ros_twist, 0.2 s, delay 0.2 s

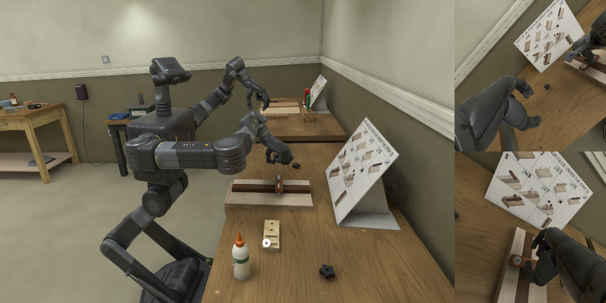R 476 67 975, 0 0 -100, 99 -14 0, 17, tips 17 25 107, 17 69 108, 6 44 74, -10 40 66, -21 40 58. L 349 312 1162, 0 0 -100, -100 8 0, 49, tips 15 -15 125, 23 -79 125, 6 -79 125, -10 -40 66, -21 -39 60. Base. Camera 593 -993 1466, -28 89 -37, 96 27 -7

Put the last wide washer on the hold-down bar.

right_twist: {linear: {x: 0.002, y: 0.000, z: -0.001}, angular: {x: 0.00, y: 0.00, z: 0.00}}
right_gripper: {position: 0.017}
right_thumb: {thumb_x: 0.000, thumb_y: 0.000, thumb_z: 0.000}
right_index: {index_x: 0.000, index_y: 0.000, index_z: 0.000}
right_middle: {middle_x: 0.000, middle_y: 0.000, middle_z: 0.000}
right_ring: {ring_x: 0.000, ring_y: 0.000, ring_z: 0.000}
right_little: {little_x: 0.000, little_y: 0.000, little_z: 0.000}
left_twist: {linear: {x: 0.002, y: 0.000, z: -0.001}, angular: {x: 0.00, y: 0.00, z: 0.00}}
left_gripper: {position: 0.049}
left_thumb: {thumb_x: 0.000, thumb_y: 0.000, thumb_z: 0.000}
left_index: {index_x: 0.000, index_y: 0.000, index_z: 0.000}
left_middle: {middle_x: 0.000, middle_y: 0.000, middle_z: 0.000}
left_ring: {ring_x: 0.000, ring_y: 0.000, ring_z: 0.000}
left_little: {little_x: 0.000, little_y: 0.000, little_z: 0.000}
cmd_vel: {linear: {x: 0.000, y: -0.002}, angular: {z: 0.01}}
